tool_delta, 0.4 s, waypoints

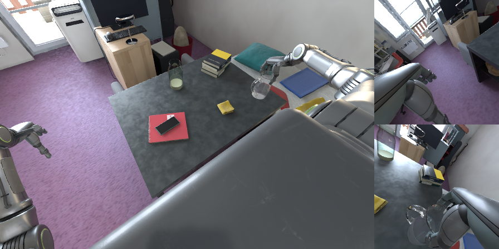R 472 629 768, 0 100 0, -32 0 95, 69, tips 18 10 148, 25 98 149, 4 98 149, -15 91 145, -33 94 130. L -610 610 320, 0 100 0, 58 0 -81, 114, tips 18 13 147, 25 -124 148, 5 -124 149, -15 -125 145, -33 -123 122. Camera 1592, 0 83 56, 100 0 0

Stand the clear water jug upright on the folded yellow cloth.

R669504496500500500486t502533495i499479497m500489498r500500500l500500500 L499500500500500500500
